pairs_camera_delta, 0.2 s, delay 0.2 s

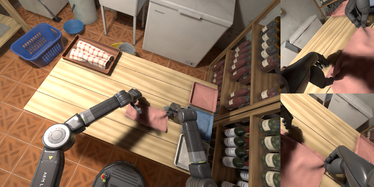R 178 134 867, -30 56 77, 21 -75 62, 0, tips 13 43 124, 19 52 126, 3 48 125, -13 48 121, -28 49 109. L -32 52 881, -12 43 90, -65 65 -40, 40, tips 15 -19 125, 21 -74 126, 4 -74 125, -13 -75 122, -27 -77 109. Base. Camera 858, 9 -38 -92

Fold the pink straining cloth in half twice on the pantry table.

R: position x=+2 y=+0 z=-1 thumb thumb_x=+5 thumb_y=+23 thumb_z=-10 index index_x=+1 index_y=-16 index_z=-7 middle middle_x=+1 middle_y=-6 middle_z=-3 ring ring_x=+0 ring_y=+0 ring_z=+0 little little_x=+0 little_y=+0 little_z=+0 | L: position x=-5 y=-3 z=+0 rotation rx=-0.1 ry=+0.2 rz=+0.4 grip=+1 index index_x=+0 index_y=+0 index_z=+0 middle middle_x=+0 middle_y=+0 middle_z=+0 ring ring_x=+0 ring_y=+0 ring_z=+0 little little_x=+0 little_y=+0 little_z=+0 | base forward=+0 left=+0 turn_left=+0.0
